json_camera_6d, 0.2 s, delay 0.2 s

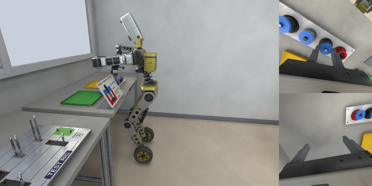R -247 -358 1796, 0 94 34, -5 34 -94, 110. L -244 -124 1481, 0 94 34, 17 33 -93, 39. Base. Camera 449, 0 -94 -34
{"right": {"position": [-0.247, -0.358, 1.796], "rotation": [0.999, 0.016, -0.044, -0.047, 0.340, -0.939], "gripper": 0.110}, "left": {"position": [-0.244, -0.124, 1.481], "rotation": [0.985, -0.061, 0.163, 0.175, 0.333, -0.927], "gripper": 0.039}, "base": [0.000, 0.000, 0.000]}

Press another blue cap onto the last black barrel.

{"right": {"position": [-0.248, -0.358, 1.796], "rotation": [0.999, 0.016, -0.044, -0.047, 0.340, -0.939], "gripper": 0.110}, "left": {"position": [-0.244, -0.122, 1.481], "rotation": [0.985, -0.062, 0.163, 0.174, 0.335, -0.926], "gripper": 0.001}, "base": [0.000, 0.000, 0.000]}
